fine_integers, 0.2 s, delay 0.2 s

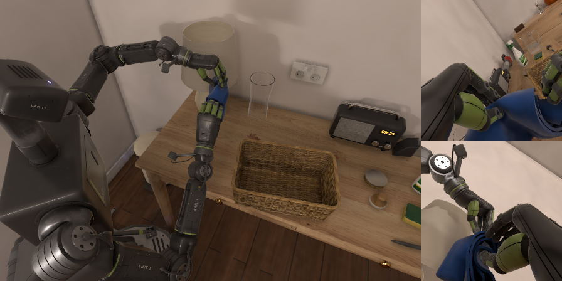R 492 139 286, 56 82 -10, 5 8 100, 22, tips 15 28 125, 21 65 125, 4 66 126, -12 66 122, -27 68 109. L 560 205 329, 44 -30 -85, -71 47 -53, 6, tips 15 -31 125, 22 -53 126, 3 -52 128, -12 -48 122, -28 -49 109. Camera 263 -506 863, 23 64 -73, 93 -36 -3
49224,13913,28567,6058,19843,17971,2218,1477,2827,12451,2097,6519,12523,416,6570,12568,-1223,6624,12154,-2710,6768,10930,56003,20483,32941,-13217,24665,-7181,599,1549,-3145,12462,2243,-5295,12648,276,-5194,12824,-1248,-4799,12169,-2763,-4913,10923

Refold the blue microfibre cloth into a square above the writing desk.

49603,14452,28698,6075,19842,17957,2238,1514,2765,12423,2095,6538,12528,419,6563,12571,-1224,6540,12155,-2714,6751,10928,55970,20446,32984,-13200,24656,-7186,0,2111,-7514,10191,1746,-2477,11180,588,-3417,11750,-1226,-4695,12119,-2800,-4963,10919
